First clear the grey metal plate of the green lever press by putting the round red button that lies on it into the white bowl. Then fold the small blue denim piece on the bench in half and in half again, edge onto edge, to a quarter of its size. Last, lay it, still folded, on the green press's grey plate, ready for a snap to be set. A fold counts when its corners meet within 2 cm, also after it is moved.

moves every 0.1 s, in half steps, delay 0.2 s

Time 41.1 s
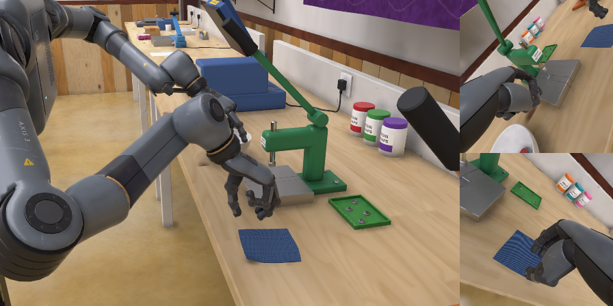C522 R509606444493600499599507511029t517523623i525568624m506569624r487540566e442568364 L495598527513599496407513534000t535423594i530390620m506460565r487463560e397534591

R497520503501502503500i500502500m500501500r500500501 L492524439499534502500
R497518503 L491524441499534502500
R497518501 L491522446499532502500
R497518501 L493520451499528502500
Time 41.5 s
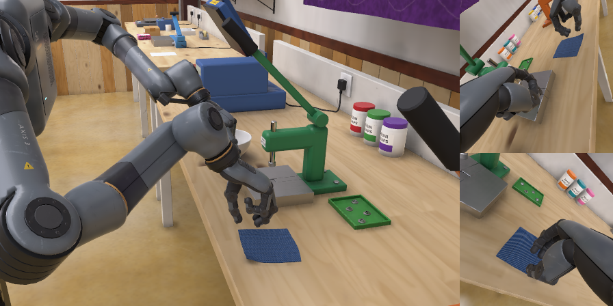C522 R508611445492600500599508510024t517527623i525568624m506567624r487540567e441570364 L493604513510599494419512557000t535423594i530390620m506460565r487463560e405535589

R497516501500502500500 L496514461500522500500
R497512501 L496512470502518501500
R497508501 L496508480
L497502492500504500500
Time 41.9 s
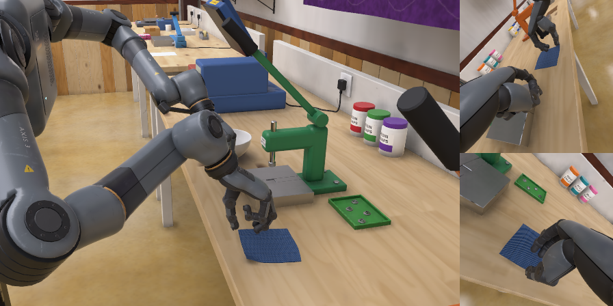C522 R508614445492600500599508509028t517525623i526569624m506569624r487540567e440571365 L492608503508599492432511573000t535423594i530390620m506460565r487463560e413535585

hold
hold
L500500500
R499502502
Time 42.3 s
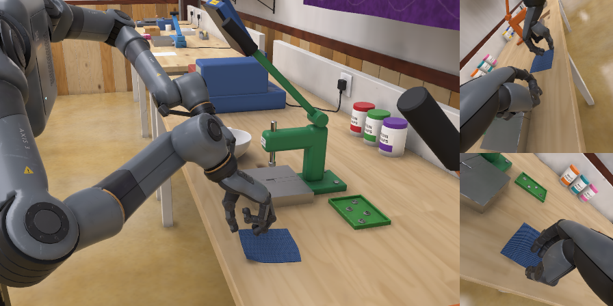C522 R507615445492600500599508509028t517525623i526569624m506569624r487540567e440571365 L491609500507599492436511576000t535423594i530390620m506460565r487463560e416535584

R499508502500498500500
R499510502
R497512501500498500500
R497512501500498500500
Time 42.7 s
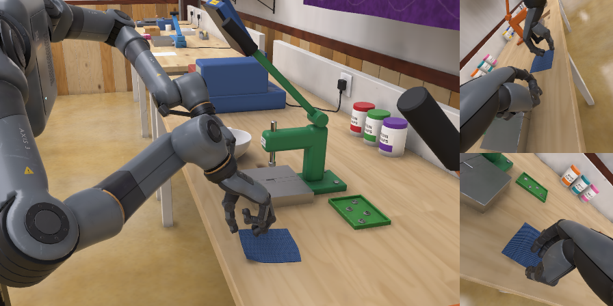C522 R507616445492600500599508510028t517525623i526569624m506569624r487540567e440572365 L491609500507599492436511576000t535423594i530390620m506460565r487463560e416535584

R500512500
R500510500
R500510500
R500510500
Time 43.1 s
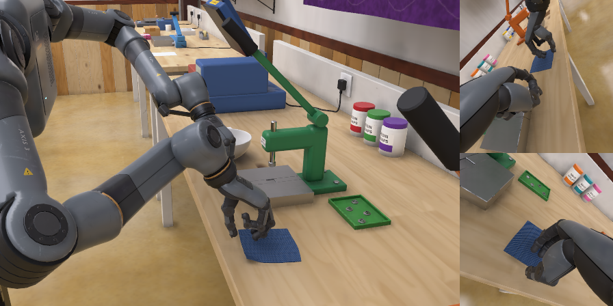C522 R507619446492600500599508511028t517525623i526569624m506569624r487540567e439572365 L491609500507599492436511576000t535423594i530390620m506460565r487463560e416535584

R500510500
R500512500
R500512500
R500510500
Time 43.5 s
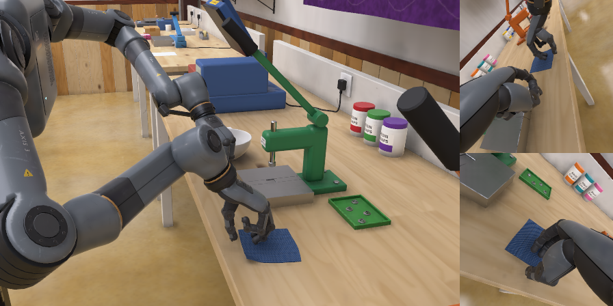C522 R507621446492600500599508511028t517525623i526569624m506569624r487540567e439573366 L491609500507599492436511576000t535423594i530390620m506460565r487463560e416535584

R498510499
R498508499
R500500500
hold
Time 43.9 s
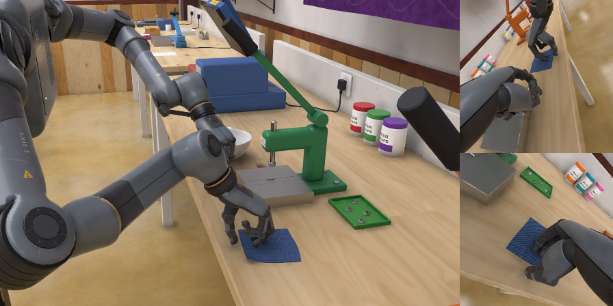C522 R507623446492600500599508511027t517525623i526569624m506569624r487540567e438573366 L491609500507599492436511576000t535423594i530390620m506460565r487463560e416535584

R500500500
hold
hold
hold
hold
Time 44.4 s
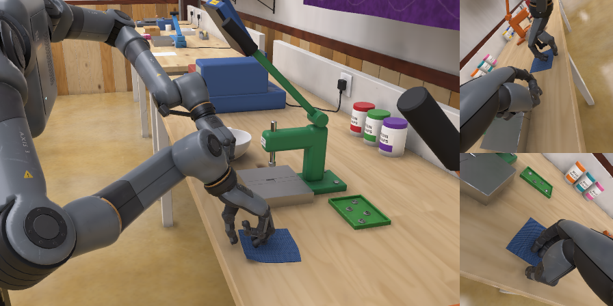C522 R507623446492600500599508511028t517525623i526569624m506569624r487540567e438573366 L491609500507599492436511576000t535423594i530390620m506460565r487463560e416535584

R498506499
R496512498
R492514499499498502500
R486514496499496502500i500501501
R483512494499492502500
R479510493499490502500m500500501
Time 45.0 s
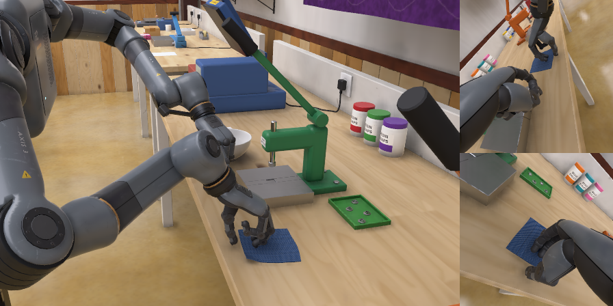C522 R507623446493600500599507511028t517525623i526569624m506569624r487540567e438573366 L491609500507599492436511576000t535423594i530390620m506460565r487463560e416535584

R474510490499490502500i500498500
R470508489497488501500
R468506488498488499500i500497500
R470506489501488494500m500500499
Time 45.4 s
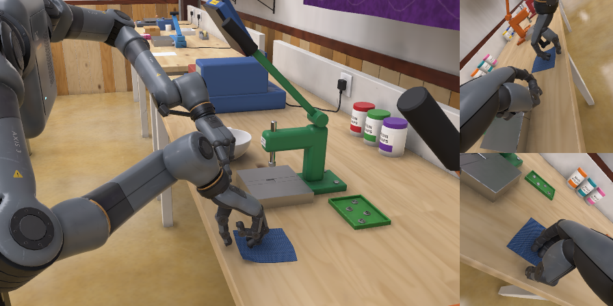C522 R504623445494600500598505517029t517525623i526571625m506569625r487540567e435572363 L491609500507599492436511576000t535423594i530390620m506460565r487463560e416535584

R472506490503490484500i500498500
R471508491505494474500
R475510493508498468500
R478510495508498467500
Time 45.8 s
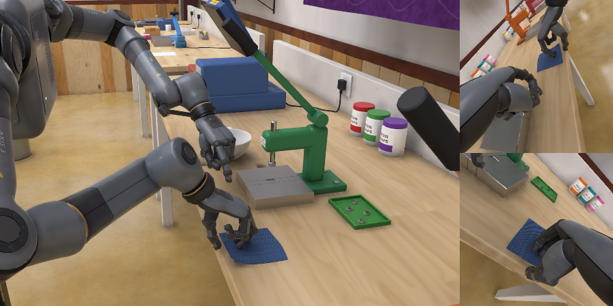C522 R498623442501600500597499525028t517525623i526569625m506569624r487540567e429569357 L491609500507599492436511576000t535423594i530390620m506460565r487463560e416535584

R480510495508498467500i500499499
R481512498508500467500
R482512496509500465500
R482514496509498465500m500500501
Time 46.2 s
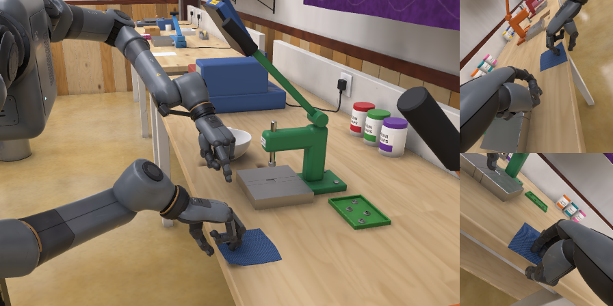C522 R494625441525597506593474526028t517525623i525568625m506569624r487540567e414570355 L491609500507599492436511576000t535423594i530390620m506460565r487463560e416535584

R482514496509498465500
R482516496510500467500
R484516497509500469500i500501500
R486516498508498473500m500497499
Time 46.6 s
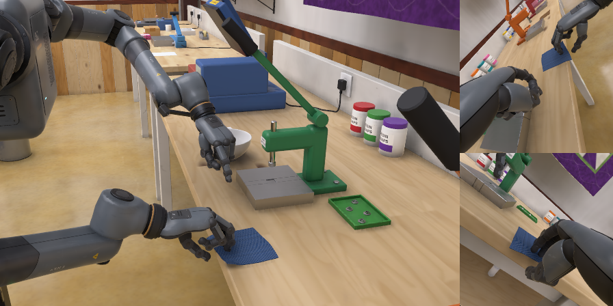C522 R492626440549586512583450523028t517525623i525568624m506570625r487540567e398574359 L491609500507599492436511576000t535423594i530390620m506460565r487463560e416535584

R492512499506498483500
R496508500i500498500m500496499
Rm500495499
hold
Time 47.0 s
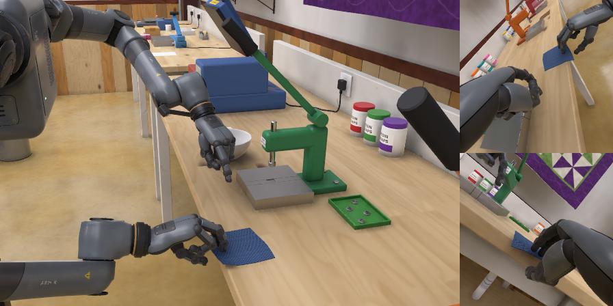C522 R490628440564575517572433520030t517525623i526571624m506572625r487540567e396574359 L491609500507599492436511576000t535423594i530390620m506460565r487463560e416535584

R498506499i500497500m500494498
hold
R498508499499502502500i500497500m500494498
R497510501499506502500i500497500
R496508500499508502500i500497500m500494499
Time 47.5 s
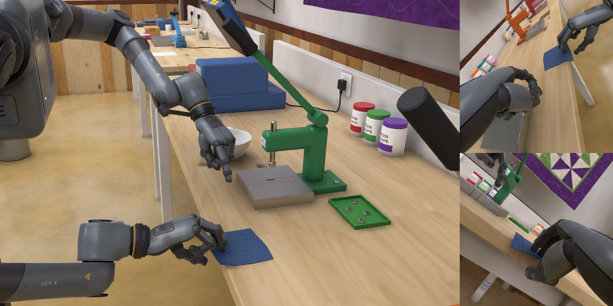C522 R490628440565574517571433519029t517525623i526570625m506571625r487540567e396574359 L491609500507599492436511576000t535423594i530390620m506460565r487463560e416535584

R496508500499510502500i500496500
R496508500499510502500
R496508500501508503500
R496508500501506503500i500495498m500494498
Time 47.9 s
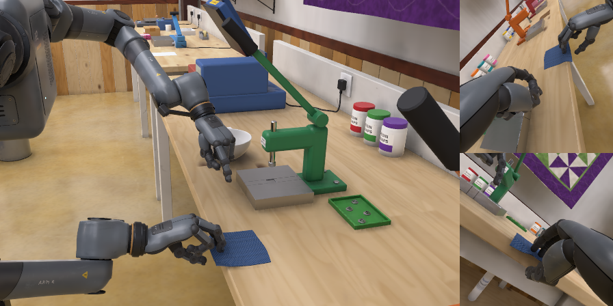C522 R489628440566574514572432516029t517525623i526570625m506570625r487540567e393576362 L491609500507599492436511576000t535423594i530390620m506460565r487463560e416535584

hold
Rm500494498
hold
hold
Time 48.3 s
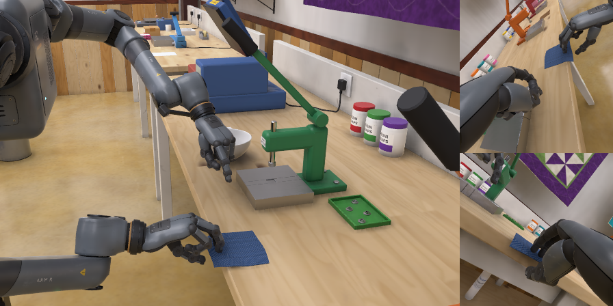C522 R489628440567574511573432512028t517525623i525568624m506569624r487540567e392577364 L491609500507599492436511576000t535423594i530390620m506460565r487463560e416535584

Ri500498500m500494499 L507506484
L515512467
L521514448
Ri500498500m500499500 L527516435
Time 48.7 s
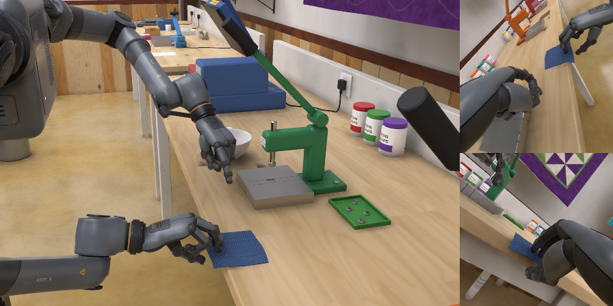C522 R488628440567574511573432512026t517525623i525568624m506567624r487540567e392577364 L492610498507599492436511576000t535423594i530390620m506460565r487463560e416536584

L530518424
Rm500502500 L530520419
L525520424
Rm500503501 L521520435
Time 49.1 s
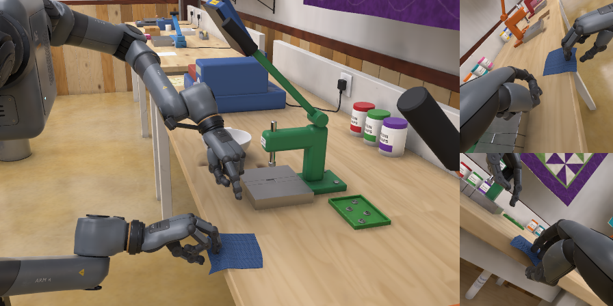C522 R488628440567574511573432512025t517525623i526569625m506564624r487540567e391577364 L498613484507599492436510576000t535423594i530390620m506460565r487463560e425544576

Rm500503501 L517520453
Rm500504501 L513516466
L507510484
Rm500503501 L502504495
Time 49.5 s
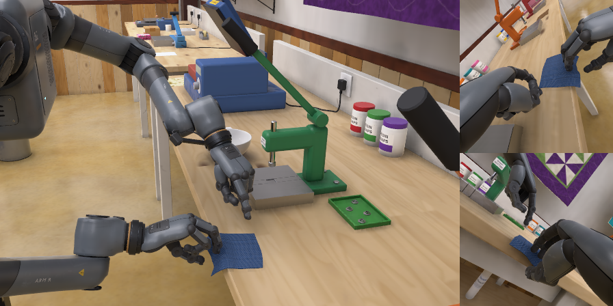C522 R488628440567574511573432512027t517525623i526569625m506567624r487540567e391577364 L502618471507599492436510576000t535423594i530390620m506460565r487463560e433552565

hold
Rm500502501
Rm500502501
hold
L504502502
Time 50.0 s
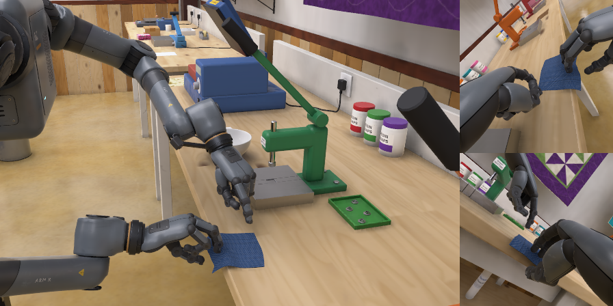C522 R488628440567574511573432512028t517525623i526569625m506569624r487540567e391577364 L503618470507599492436511576000t535423594i530390620m506460565r487463560e434554563

Rm500502501
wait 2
L503504499
L503508499
L502510501
L502512501
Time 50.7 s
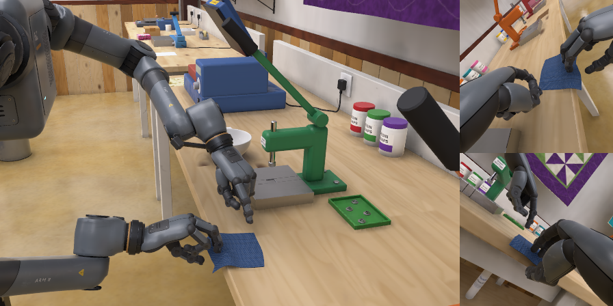C522 R488628440567574511573432512028t517525623i526569625m506569625r487540567e391577364 L503619470507599492436511576000t535423594i530390620m506460565r487463560e434554563

L502512501
L502512501
L502512501
L500512500e501500498
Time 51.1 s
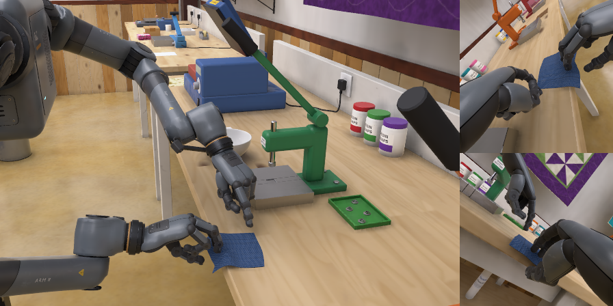C522 R488628440567574511573432512028t517525623i526569625m506569625r487540567e391577364 L503621470507599492436511576000t535423594i530390620m506460565r487463560e433555563

L500510500
L502510501
L502512501
L503512499
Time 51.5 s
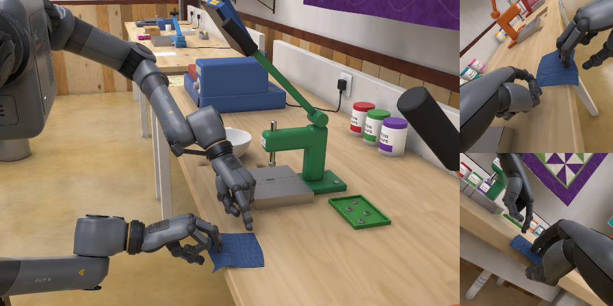C522 R488628440567574511573432512028t517525623i526569625m506569625r487540567e391577364 L503623470507599492436511576000t535423594i530390620m506460565r487463560e433555562

L503512499
L502512501
L502510501
L502512501
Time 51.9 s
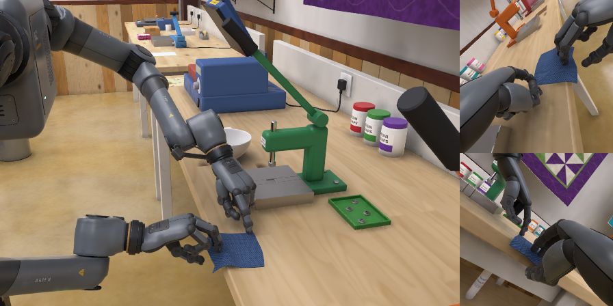C522 R488628440567574511573432512028t517525623i526569625m506569625r487540567e391577364 L503625470507599492436511576000t535423594i530390620m506460565r487463560e433557562

R502500501500500500500 L502500501
Li500501501
Rm500501500
Rm500500499
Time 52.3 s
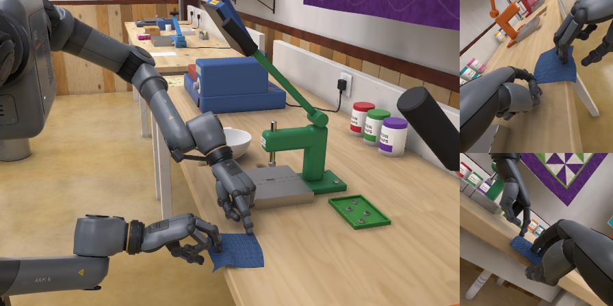C522 R488628440567574511573432512028t517525623i525569625m506570625r487540567e391577364 L503626470508599491436511576000t535423594i530389620m506460565r487463560e433557562

Rm500499499
Ri500499500
Rm500499500 Li500502501
Ri500500499
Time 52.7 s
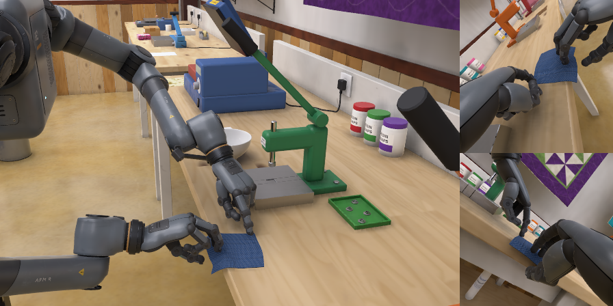C522 R488628440567574511573432512028t517525623i525568625m506570624r487540567e391577364 L503626470507599492436511576000t535423594i530389620m506460565r487463560e433557562

L500504500
hold
Ri500500501 Li500502501
Ri500500501 L500504500
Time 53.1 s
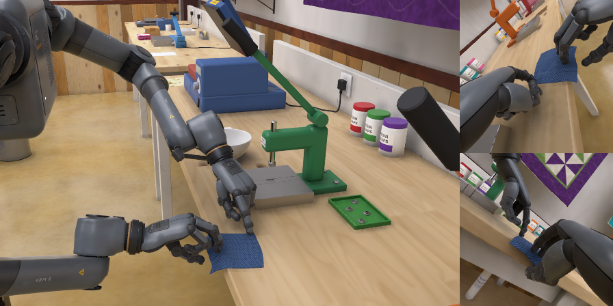C522 R488628440567574511573432512028t517525623i525568624m506569624r487540567e391577364 L503626470507599492436511576000t535423594i530389621m506460565r487463560e433557562

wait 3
L500506500i500503500
R503500499500498500500t500497500i500504500m500503500
R502492496500488500500t500494500i501508500m500506500
R502486495499480502500i501509500 L500504500
